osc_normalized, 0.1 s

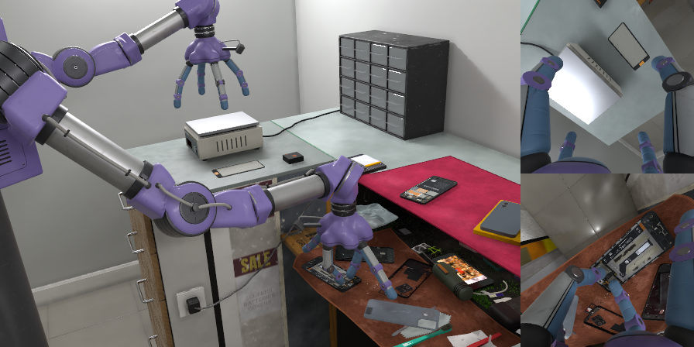R 606 -559 27, 0 -1 -100, 97 -23 0, 15, tips 0 -17 180, 143 0 160, 0 18 180, -146 0 158. L 737 -24 401, 0 0 -100, -46 -89 0, 195, tips 0 110 179, 110 0 179, 0 -110 179, -110 0 179. Camera -312 -1101 763, 70 60 -39, 63 -77 -8

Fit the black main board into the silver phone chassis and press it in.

[-0.003, 0.003, 0.022, 0.000, 0.000, 0.000, 0.77, 0.000, 0.000, 0.000, 0.000, 0.000, 0.000, 0.000, 0.000, 0.000, 0.000, 0.000, 0.000, 0.000, -0.001, 0.000, 0.000, 0.000, 0.000, -1.00, 0.000, 0.000, 0.000, 0.000, 0.000, 0.000, 0.000, 0.000, 0.000, 0.000, 0.000, 0.000]
